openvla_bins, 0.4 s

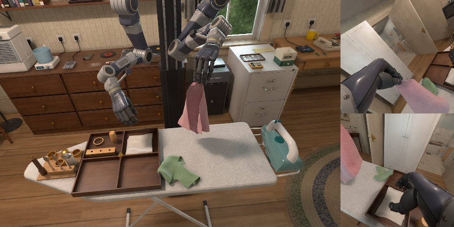R -162 16 946, 52 69 51, 11 54 -84, 50, tips 15 14 124, 21 79 125, 4 80 125, -13 80 122, -27 82 109. L 105 -132 780, -16 95 28, 45 -19 87, 0, tips 14 -43 125, 22 -51 126, 4 -52 126, -13 -47 121, -27 -49 110. Base. Camera 1649, -5 -77 -64

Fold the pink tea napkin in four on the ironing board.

128 128 128 128 128 128 133 128 128 128 128 128 128 128 128 128 128 128 128 128 128 128 129 131 124 133 151 145 0 128 128 128 128 128 128 128 128 128 128 128 128 128 128 128 128 128 128
